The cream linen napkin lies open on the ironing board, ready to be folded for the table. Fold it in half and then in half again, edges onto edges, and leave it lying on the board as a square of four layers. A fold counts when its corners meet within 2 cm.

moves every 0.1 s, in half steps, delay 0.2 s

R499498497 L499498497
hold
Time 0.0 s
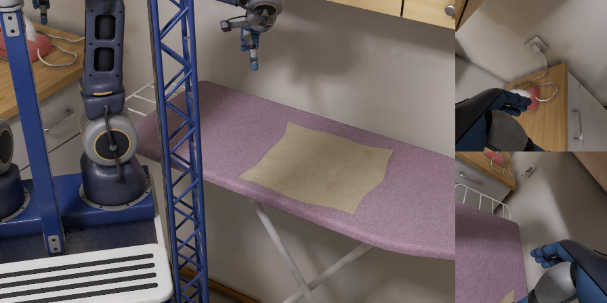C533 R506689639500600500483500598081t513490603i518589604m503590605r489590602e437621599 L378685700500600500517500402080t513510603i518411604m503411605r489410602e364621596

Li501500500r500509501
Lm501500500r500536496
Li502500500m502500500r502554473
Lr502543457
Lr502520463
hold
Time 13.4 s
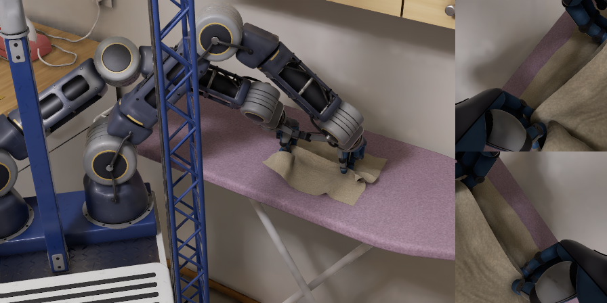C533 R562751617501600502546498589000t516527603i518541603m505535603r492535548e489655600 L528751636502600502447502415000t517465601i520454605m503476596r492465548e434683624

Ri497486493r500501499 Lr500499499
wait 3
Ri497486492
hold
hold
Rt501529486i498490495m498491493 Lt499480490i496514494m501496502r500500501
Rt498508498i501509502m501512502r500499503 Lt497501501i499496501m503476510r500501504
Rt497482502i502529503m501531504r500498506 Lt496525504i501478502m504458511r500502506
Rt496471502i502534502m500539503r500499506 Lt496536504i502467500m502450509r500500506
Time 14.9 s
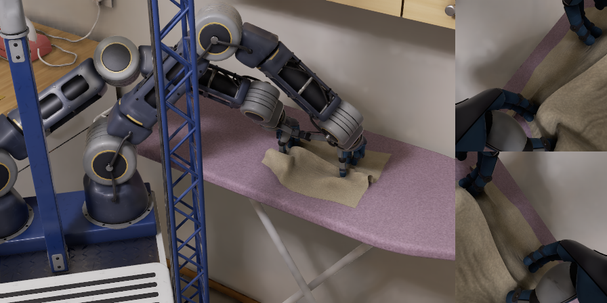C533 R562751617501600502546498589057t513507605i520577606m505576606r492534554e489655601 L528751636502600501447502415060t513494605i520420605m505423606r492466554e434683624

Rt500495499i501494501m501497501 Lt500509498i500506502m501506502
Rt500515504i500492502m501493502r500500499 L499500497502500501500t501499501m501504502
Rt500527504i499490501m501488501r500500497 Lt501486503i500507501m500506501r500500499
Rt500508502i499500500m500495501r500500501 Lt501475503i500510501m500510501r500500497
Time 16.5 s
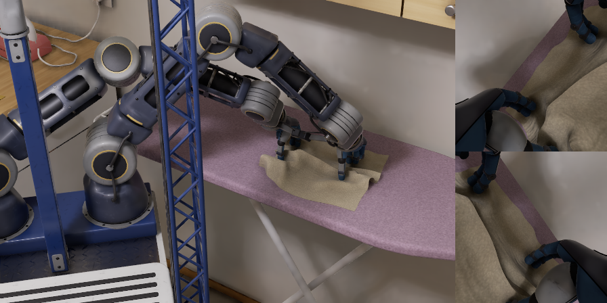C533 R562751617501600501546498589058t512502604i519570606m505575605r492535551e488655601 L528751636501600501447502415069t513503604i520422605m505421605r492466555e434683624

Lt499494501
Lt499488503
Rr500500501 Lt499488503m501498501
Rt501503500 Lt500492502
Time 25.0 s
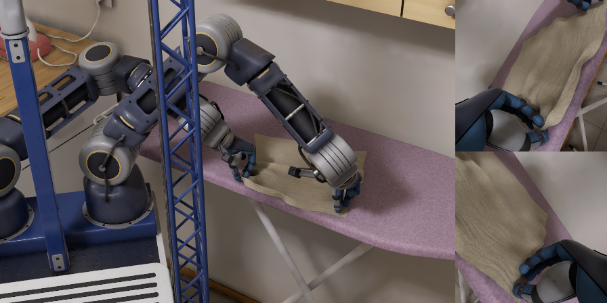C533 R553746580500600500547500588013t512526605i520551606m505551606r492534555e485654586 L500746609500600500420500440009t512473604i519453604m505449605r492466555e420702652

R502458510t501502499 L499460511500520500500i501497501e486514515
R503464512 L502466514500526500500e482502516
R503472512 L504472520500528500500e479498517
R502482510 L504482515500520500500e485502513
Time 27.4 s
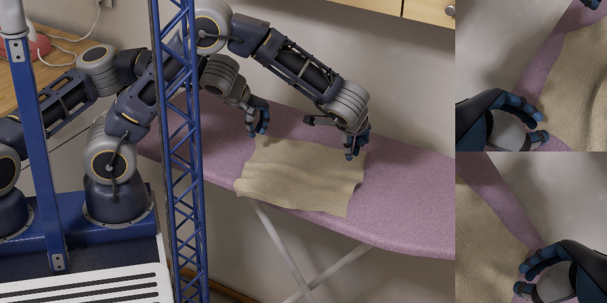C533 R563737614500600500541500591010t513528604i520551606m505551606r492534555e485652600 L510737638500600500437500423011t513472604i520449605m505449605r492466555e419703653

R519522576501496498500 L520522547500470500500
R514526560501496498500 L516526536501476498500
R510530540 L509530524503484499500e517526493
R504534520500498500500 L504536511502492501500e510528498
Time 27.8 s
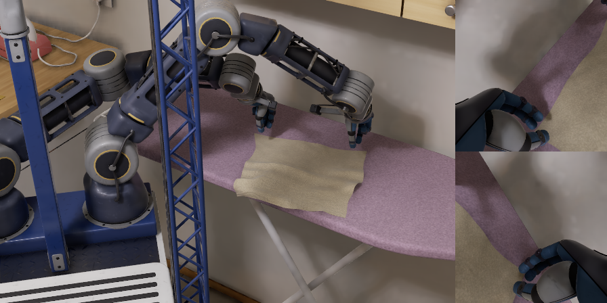C533 R567742630500600500538500593010t513528604i520551606m505551606r492534555e489656607 L515741649500600500455500411011t513472604i520449605m505449605r492466555e423705650

R500540504e518518509 L502540501
R497536496 L499536497
R497528496 L496528498
R500514500 L497514501
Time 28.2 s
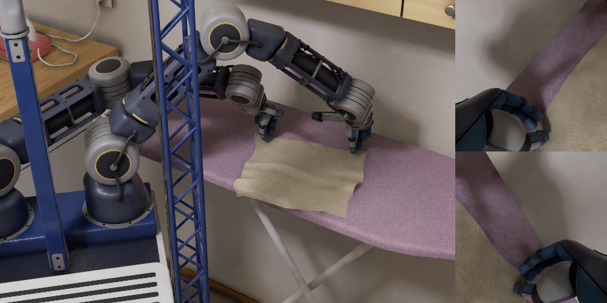C533 R568750633500600500537500593010t513528604i520551606m505551606r492534555e492660609 L516750651500600500458500409011t513472604i520449605m505449605r492466555e425710650

R499506502500502500500m500501500 L500506504
R500506504 L502506510500502500500
R500506509500502500500i499502500 L501506516t500498500
R501506516500502500500 L502508523500502500500t500496500
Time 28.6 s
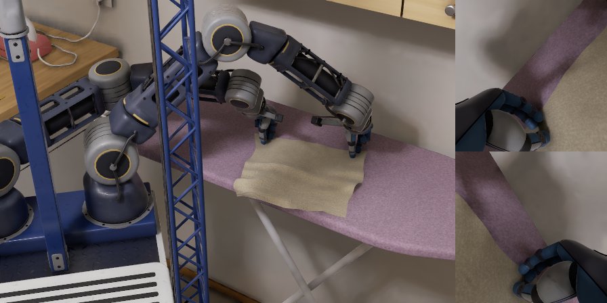C533 R568751634500600500538500592010t513526605i520549605m505550605r492534555e493660609 L516751652500600500457500410014t513476605i520449605m505449605r492466555e424711650

R502506519500504500500t500503500i500503500 L504508529500504500500t499494499
R501506521502504501500t501505499i500501500 L504508533t499492499
R500508522502504501500t501508499 L505508536502504501500t499490498
R501508525502504501500t502510498i500499500 L505508536502504501500t499489498
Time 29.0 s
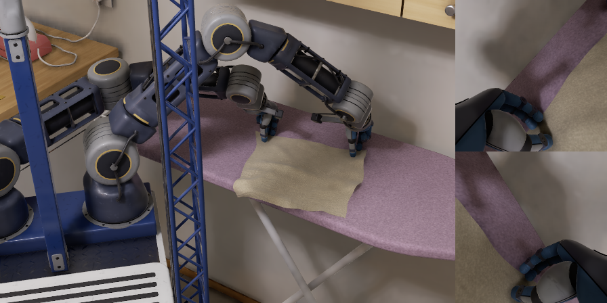C533 R569751637500600500541500591017t511522605i520552605m505551605r492534555e493661611 L517751657500600499455500410017t513478606i520449605m505449605r492466555e424711651

R501508525502504501500t503511498 L505508536502504501500t500489498e498514504
R502508523502504501500t504511498 L505508536502504501500t500489498
R500506524502504501500t504511498 L505508536503504499500t500491498
R500506522500504500500t504510498 L506506534503504499500
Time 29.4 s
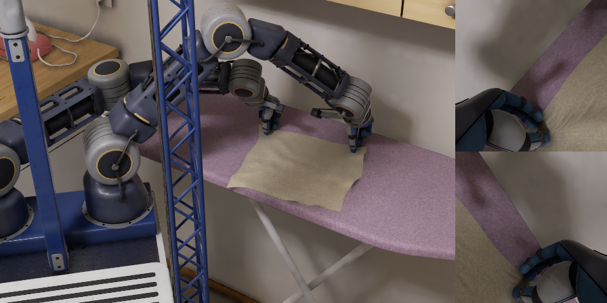C533 R570751642500600500543500590013t511525605i520551605m505551605r492534555e493661613 L519751663500600499453499412011t513473605i520449605m505449605r492466555e424712651

R501506521501504498500 L505506531502504501500t499493498
R500506518t504508498 L503506526t499494498
R499506515502502501500 L501506521502502501500
R499506511 L501506516t499495498
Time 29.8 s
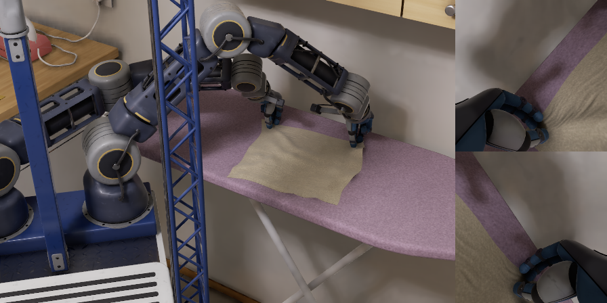C533 R570751646501600500546500589011t512528605i520551605m505551605r492534555e492661615 L520751669500600500450500413008t513470604i520449605m505449605r492466555e424712650

R498504508 L501504512500502500500t499496498i499500500
R498490504 L499490506
R498470499i501500500m501501500 L497470501t500501500i500498501
R492446485t499497500 L494446484t500505502e500476496
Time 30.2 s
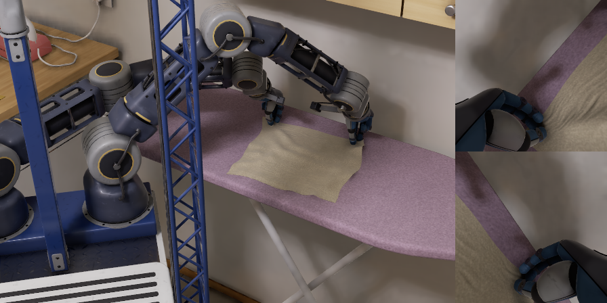C533 R570750648500600500546500589004t515534603i520551605m505551605r492534555e492661616 L521751672500600500449500414004t512466603i519450605m505450605r492466555e424712650

R482434472t498488501i500506500m500506500 L492434465t500512502i500493500m500493500e498470495
R466438459503498499500t498477501i500517500m500517500 L486438451503500499500t500521501i500484500m500483500e494470499
R453448451503496499500t498480501 L479448441504498497500i500485500
R449458449503496499500 L476458440
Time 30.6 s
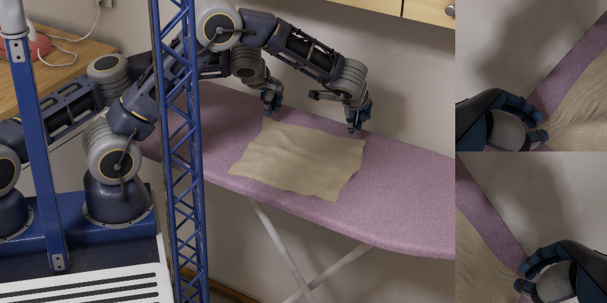C533 R567739643501600501546499589021t514524604i520557605m506558605r492534555e486655613 L519739666500600500449500414023t512478605i520442606m505442605r492466555e424706650

R450464452 L476464440502498501500
R452474453500498500500 L477472442
R454478456 L479480446500500500500
R457484460 L479484450e495492502
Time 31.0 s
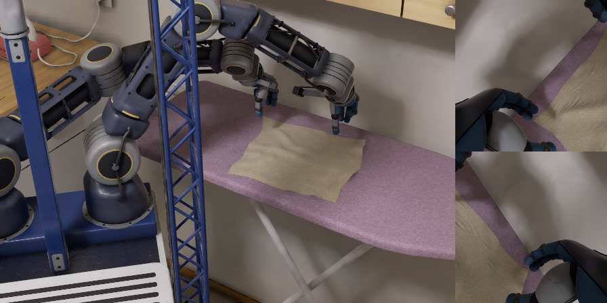C533 R556731633501600502544498590044t512511604i520567605m506568605r492534555e476647607 L514731654500600502450502413044t512489604i520433606m505432605r492466555e421700650

R462488464 L482488454e500498500
R475494477 L490494471
hold
R499498497
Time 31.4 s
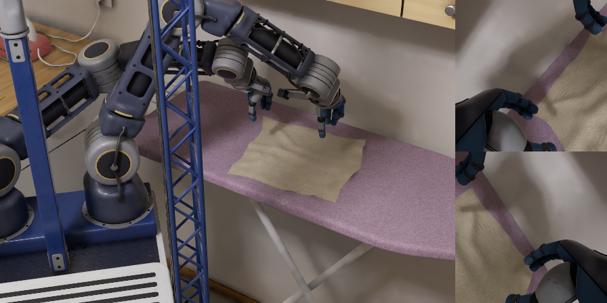C533 R549729626501600502544498590045t512511604i520568605m506568605r492534555e469643604 L511729645501600502450502413044t512489604i520433606m505432605r492466555e421698650

L498498499
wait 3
L499496497
R499498497
hold
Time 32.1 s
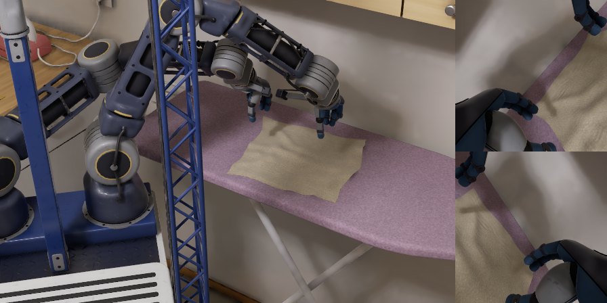C533 R549729626501600502544498590045t512511604i520568605m506568605r492534555e469643604 L511729645501600502450502413044t512489604i520433606m505432605r492466555e421698650

hold
R514526498500496500500 L512526493500496500500
R526552497500492500500 L527554486500492500500
R516566499 L525568485e526538488
R499564502 L513564491e514540498
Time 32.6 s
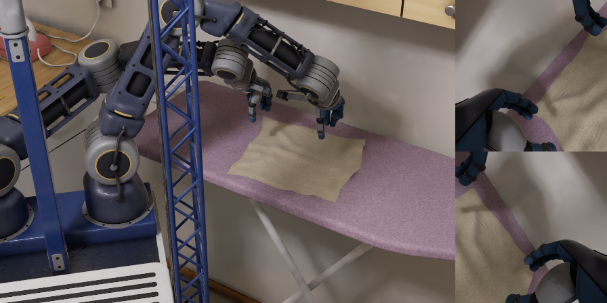C533 R552735625501600501541498591045t512511604i520568605m506568605r492534555e475646604 L514735644500600501453501412044t512489604i520433606m505432605r492466555e424701648

R490558502 L506556496e507534503
R491546500 L504544497
R496532500 L502532496
R498524499 L499524497
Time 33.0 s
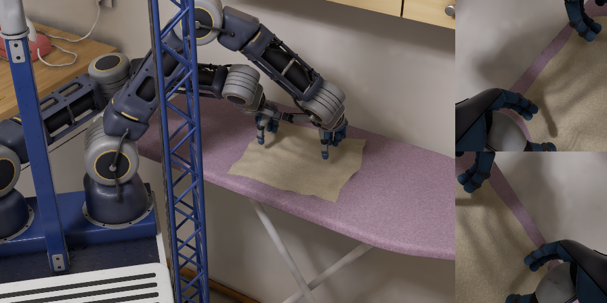C533 R551746626501600502541498591045t512511604i520568605m506568605r492534555e481649604 L516746643500600502453502412044t512489604i520433606m505432605r492466555e425708648

R498514499 L499516497
R499510497 L498512499
hold
R498506499
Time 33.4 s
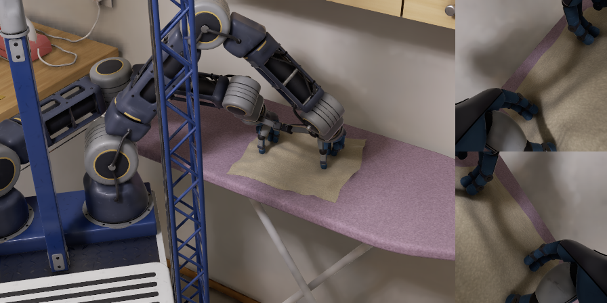C533 R551751626501600502540498592045t512511604i520568605m506568605r492534555e483651604 L516751643501600501453502412044t512489604i520433606m505432605r492466555e425710649

hold
L499504497502498501500
Rm499500500 Lt501499501
Rt500501500
Rt500507500i500494500m500494500 Lt501493500i500506500m500506500
Rt500513500i500488500m500488500 Lt501488500i500512500m500512500
Ri500488500 Li500512500m500512500
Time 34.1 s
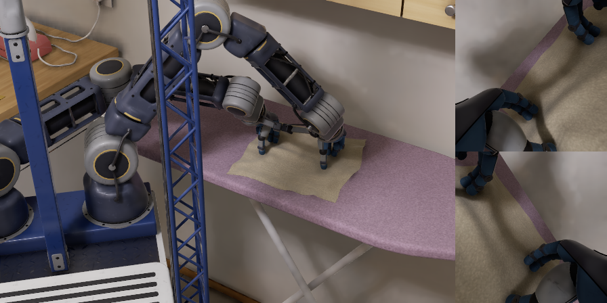C533 R551751626500600501540499592044t512511604i520566605m505567605r492534555e483651604 L516751643501600501453501412043t512489605i520434606m505433605r492466555e426710649

Rt500500501i499488500m500488500 Lt501500500i500511500m500512500
Rt500509499i499497499m500498499 Lt502485497i499507498m500506498r500500499
Rt502524495i498491497m500493497r500500498 Lt503471491i498512495m499510495r500500498
Rt503538488i498486495m499488494 Lt504461485i498515493m499513493r500500497
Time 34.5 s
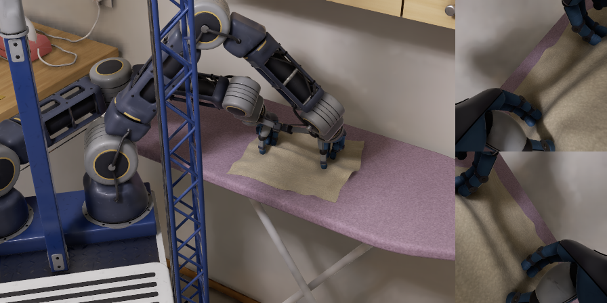C533 R551751626500600501540499592030t513512605i520554606m505554605r492534555e483651604 L516751642501600501453501412027t512486605i520447606m505447605r492466555e425710649

R497506501t504537486i498486495m499487494r500500497
Rt503524489i499488496m499489496 Lt503481491i499510497m500508497r500500498
Ri498487495r500500498 Lt502481491m500508497r500500498
Rt503520490i498486494m500492497r500500498 Lt502479490i498512496m500510496r500500498
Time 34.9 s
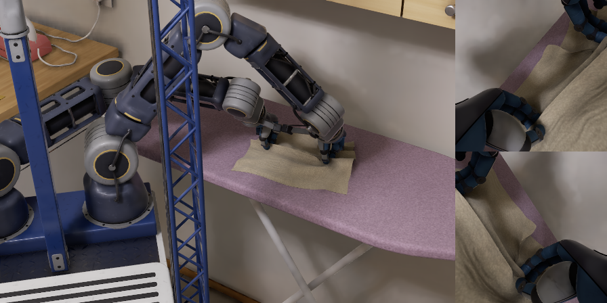C533 R551751626500600501540499592001t514534601i519549604m504545601r492534553e483651604 L516751643501600501453502412000t514465600i519454602m504454601r492466552e425710649

Rt503522489i498484494m500491496r500500498 Li498513495r500500498
Rt503521490r500500498 Lt501483493i498511497m499508497r500500498
Rt502519491i497485495m501492497r500500498 Lt500488496i497508498m498506498r500499498
Rt501514495i495490497m502494498r500501498 L499502497t499492498i497506499m498505499r500499498
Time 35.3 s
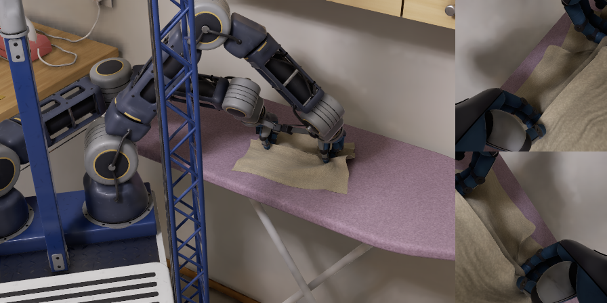C533 R551751626501600502540498592000t514535601i522547604m503544602r492534550e483651604 L516751643501600502453502412000t515466601i521455604m507455603r492466550e425710649

R498504499t500509498i496492498m502496500r500501498 Lt499495499i499505499m499503500
Rt500505499i498493498m501498500 Lt499497500i500504499r500499499
Rt500503500i498494499m501499501r500501499 L498504499t499498500m500502499
Rt500502500i499496499m500500501 Lt499499500i499502500m500501500r500499501
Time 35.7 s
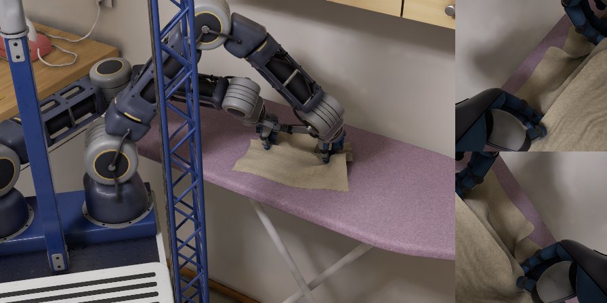C533 R551751627500600502540498592000t513533603i521546605m505543603r492535548e483651604 L516751643502600502453502412000t514468603i520456605m505455605r492465548e425710649

Rt500501500r500501500 Lt499500500r500500502
Rt500501500i499497499m500501500r500500502 Li500501500r500501503
Rt500501500i499498500r500499503 Lt499500500r500501503
Rt500500501m500501501r500499503 Lt499500500r500501503
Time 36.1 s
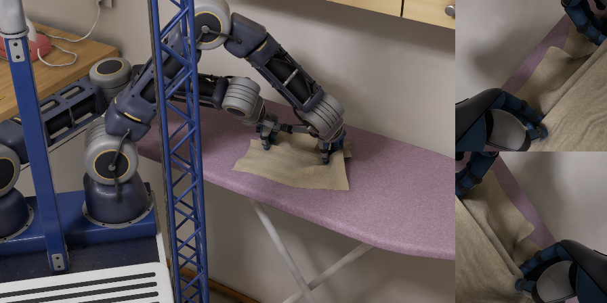C533 R551751627500600502540498592000t513531603i520545605m505543604r492536547e483651604 L516751643502600502453502412000t514469604i519456605m505455605r492465549e425710649

Rt500499500r500499503 Lt499501500
Lr500500502
Rr500499502
Rr500500502
Ri500499500 Lr500500501
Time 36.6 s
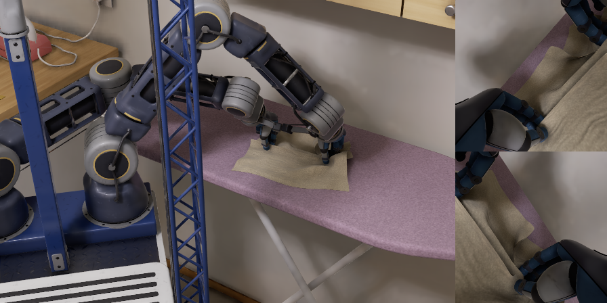C533 R551751627500600502540498592002t513530604i520544605m505544605r492534552e483651604 L516751643502600502453502412000t514469604i520457605m505456605r492466553e425710649

Lm500499500
Rr500500501
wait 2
Rt500503500i500498499 Lt499499500i500501500m500501500
Rt501509498i499495498m500497498r500500499 L499502497t500493498i499504498m500504498
R498504495t502515495i498492497m500494497r500500498 Lt500486495i498507497m500507497r500500498
Rt502519493i497490496m500492496 Lt501482493i497509496m500509496
Rr500500498 Lr500500498
Ri497489496r500500498 Lr500500498
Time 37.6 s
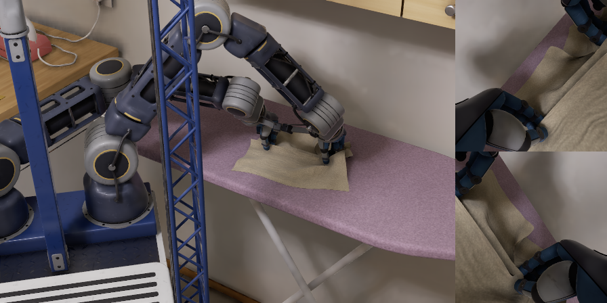C533 R551751627500600502540498592000t513531604i520544606m505542604r492534553e483651604 L517751643502600502453502412000t514468604i520456605m505456605r492466553e425710649

Rt502518492m498493496r500500498 Li498510496r500500498
R497502496t501519492m498492496r500500498 L498500499t501482493r500500498
R497500496r500500498 L498498499i498511496r500500498
R497492496r500500498 L498490499m498508496r500499498
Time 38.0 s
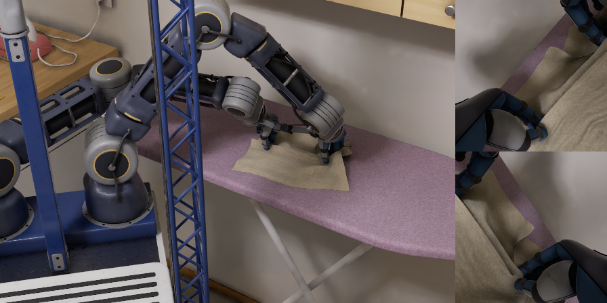C533 R551751627500600502540498592000t513532604i521544606m505542604r492534550e483651604 L517751643502600502453502412000t514468604i519456605m507457605r492466550e425710649

R497480496r500501498 L498478499t501481492m498509495r500499498
R499456497i496489495 L498456499e504482491
R499438497 L499438497i499511495r500499499e503474488
R496424498r500501499 L497424496e502464486
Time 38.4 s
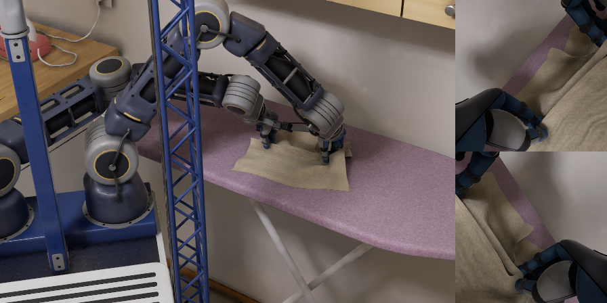C533 R551748627500600502540499592000t513532604i521544606m504541604r492535548e480649604 L516748643502600502453502412000t514468604i518457606m507457605r492465548e425707648

R494416499i498488495 L494414499e501456485
R485412499 L487412500499500502500e494456490
R473414501501504498500 L474416503499502502500e483452499
R456426504501506498500 L459426507499502502500e468456511
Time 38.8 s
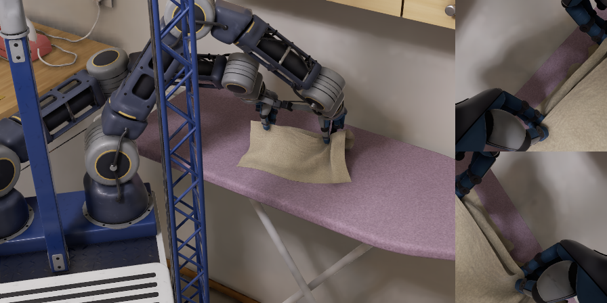C533 R550732627500600502540499592000t512532604i520544606m504541604r492536547e471644604 L516731643502600502453502412000t515469604i522457605m507457605r492464547e425699646

R437442506499508497500 L443438513499504502500e451454523
R421456509499508497500 L428454517499506502500e433454534
R409468510499510497500 L416468518499506502500e423464541
R404480510499510497500 L412480518498506504500e421482544
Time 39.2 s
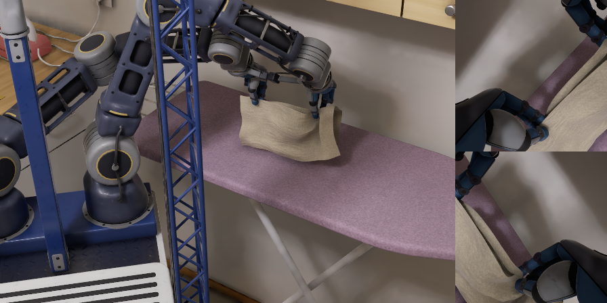C533 R537716628500600501544499590000t513532604i521543606m504541604r492536547e455637602 L504716646502600501449502414000t515469604i522457605m507457605r492464547e413689652

R404488510499510497500 L414488519500506504500e425494542
R412494509499510497500 L419494517500506504500e427498536
R419498508499508497500 L426500516500504504500e433502530
R433500506499506497500 L439502513498504504500
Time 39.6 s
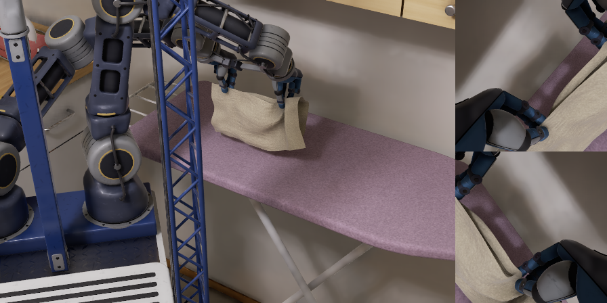C533 R518713631500600501550500586000t513532604i521543606m504541604r492536547e435633597 L485713651502600501443502418000t515469604i522457605m507457605r492464547e396687661

R449500505501506498500 L454502509
R466500502 L469502505500500504500
R478500500498502499500 L481502502
L491502500
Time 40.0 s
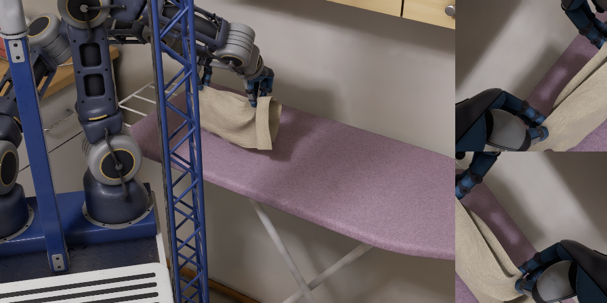C533 R507714632500600501553500585000t513532604i521543606m504541604r492536547e424633593 L475713653502600500440501420000t515469604i522457605m507457605r492464547e385688666

hold
R499498497501502498500
hold
L501500498
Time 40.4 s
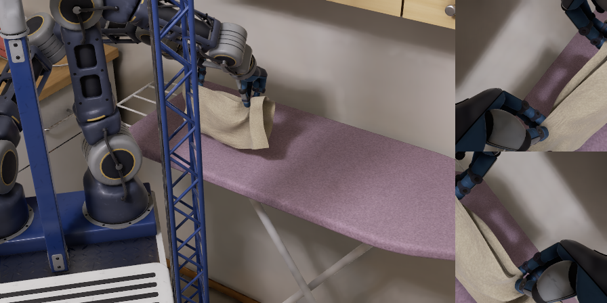C533 R505714632499600501553500585000t513532604i521543606m504541604r492536547e422633593 L474713653501600500440500420000t515469604i522457605m507457605r492464547e384688666

hold
hold
hold
hold
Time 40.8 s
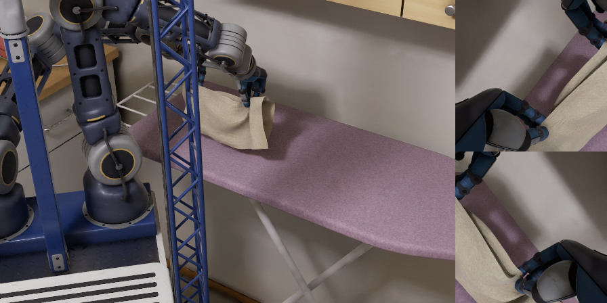C533 R505714632499600501554500584000t513532604i521543606m504541604r492536547e422633593 L473713653501600500440501420000t515469604i522457605m507457605r492464547e384688666

hold
hold
hold
hold
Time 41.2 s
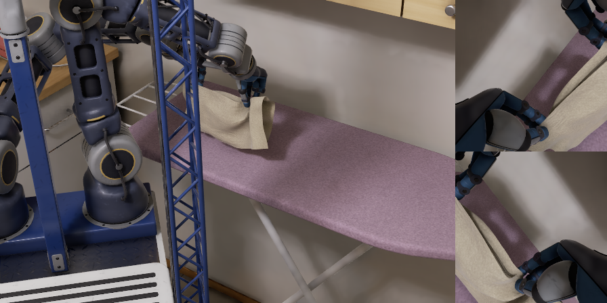C533 R505714632499600501554500584000t513532604i521543606m504541604r492536547e422633593 L474713653501600500440501420000t515469604i522457605m507457605r492464547e384688666

hold
hold
hold
hold
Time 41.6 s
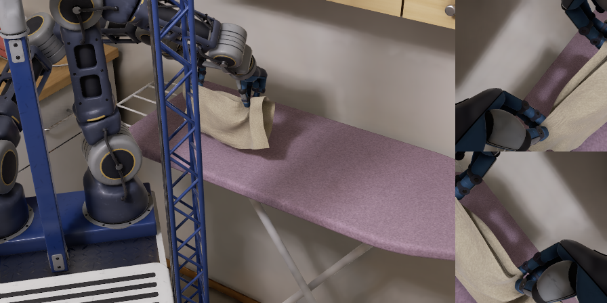C533 R505714632499600501554500584000t513532604i521543606m504541604r492536547e422633593 L474713653501600500440501420000t515469604i522457605m507457605r492464547e384688666

hold
hold
hold
hold
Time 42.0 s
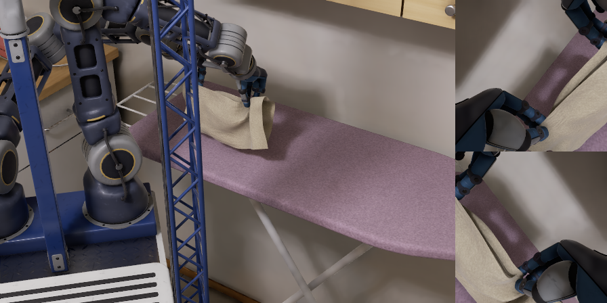C533 R505714632499600501554500584000t513532604i521543606m504541604r492536547e422633593 L474713653501600500440501420000t515469604i522457605m507457605r492464547e384688666

hold
R500516500496500500500 L503518499497498505500
R502534501492500503500 L504536502494498508500e513522506
R506546505492502503500 L506548505494496508500e516530508
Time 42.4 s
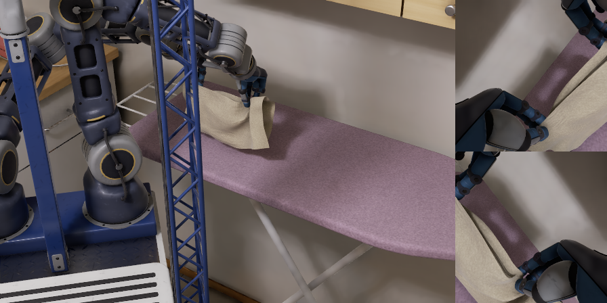C533 R505714632499600500554500584000t513532604i521543606m504541604r492536547e423633593 L474714653501600499440500420000t515469604i522457605m507457605r492464547e384688666

R510550511492502503500 L510552511494496508500e514528507
R516546523492500503500 L518548522494498508500e518526504
R524540534492502503500 L526540534496498509500e521524501
R530530543492502503500 L532532544496498509500e528520498
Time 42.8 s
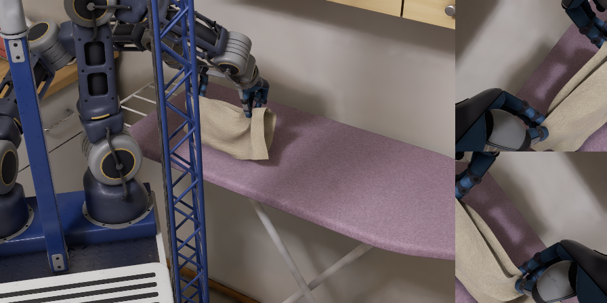C533 R506724634495600495553507584000t513532604i521543606m504541604r492536547e433633597 L475724656497600493440493420000t515469604i522457605m507457605r492464547e386695668

R536524550490500502500 L537526548494498508500e531516495
R538522556490500502500 L539526552494498508500e537518493
R540526556492502503500 L540528556496496509500e540520490
R538528556492502503500 L539530554496496509500e544520488
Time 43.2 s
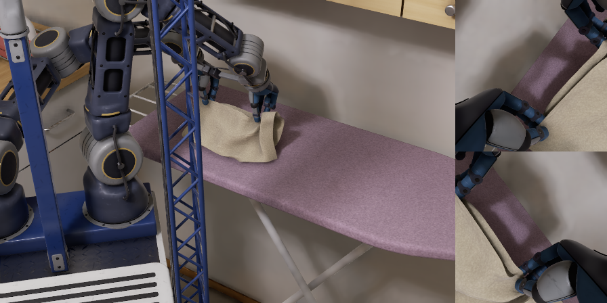C533 R513731644492599488553515584000t513532604i521543606m504541604r492536547e446635605 L482731665493599488440486421000t515469604i522457605m507457605r492464547e391700668

R537532553493502501500 L538532551496498509500
R534532549493502501500 L536534546496498509500
R532534544490502502500 L533536542496498509500
R528534540490500502500 L528536538496498509500
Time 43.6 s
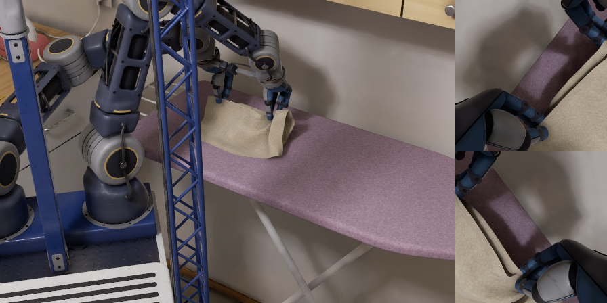C533 R521738656487598483552521583000t513532604i521543606m504541604r492536547e458639614 L490737677489598483441479422000t515469604i522457605m507457605r492464547e399705666

R524532534491500500500 L525532532496498509500
R518528526491502500500 L519528525496496509500
R513522519491502500500 L514522518496496509500
R506512510 L507512508
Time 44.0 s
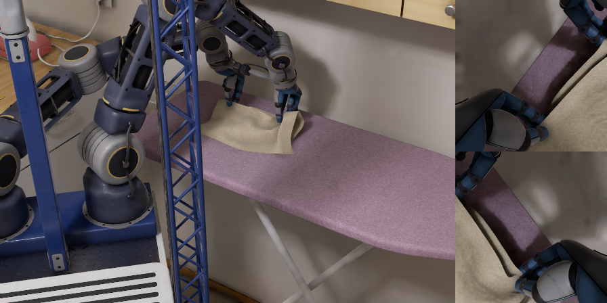C533 R527745664484596477551528581000t513532604i521543606m504541604r492536547e466645623 L495745685485596477441473424000t515469604i522457605m507457605r492464547e408708662

hold
hold
hold
R499504502510502489500 L501504498512498497500e492508507
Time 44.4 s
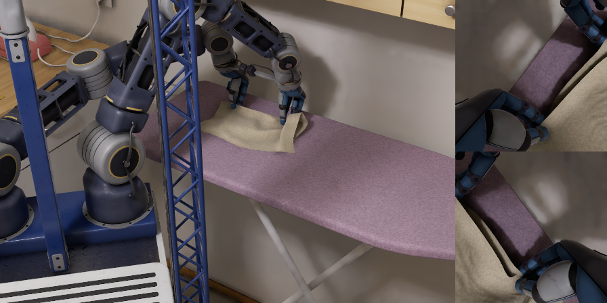C533 R528748666482595475551531581000t513532604i521543606m504541604r492536547e468647625 L497747687483595475442470424000t515469604i522457605m507457605r492464547e410709661

R501510503521502483500 L502510501523498489500i496510496
R500508500523502480500t501512495i498495497m501499498r500499502 L501508498525498485500t500488495i497504498m498504497r500501501
R499504497519500483500t501503499i499502499m501504500r500499504 L502504496521498488500t499496498i498499499m498499499r500501504
R498502499516500485500t500487501i499513500m501518501r500498508 L500500496518498491500t498512500i499483500m499484500r500503506
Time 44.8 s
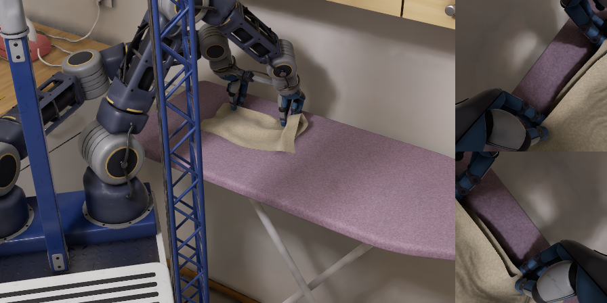C533 R529749667490599487553517583000t513532604i521544606m504542604r492536547e470645619 L497749688491599486441483421000t515469604i522458605m507457605r492464547e404711665

R497500496512500488500t500484501i499515500m500519502 L499498497516498494500t499515501m499482501r500502506
R497496496511502490500t500484501i499516500m500516501 L499494497514498493500i500484500m499484501r500501505
R497490496511502490500t500493500i499508500m500506500 L499490497512498494500t500506500i499493500m499494500
R497476496t500498500i500502500m500501500r500500501 L498478495m500499500
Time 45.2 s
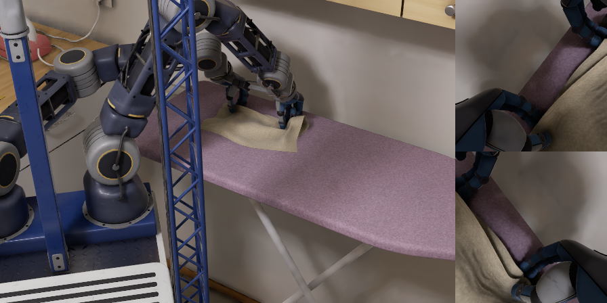C533 R529750667498600498554503584031t513518605i520561606m505562605r492534555e473645610 L497749688500600498440498420030t513482605i520440605m505438605r492467555e400711667

R497462496m500499500 L498462495
R494442493 L494444490502498501500e503474495
R491432478t500506500i500494500m500494500 L484430482t500495500i500506500m500506500e493468497
R481440451t500508500m500489500 L462440464t500492500i500509500m500508500e471466504
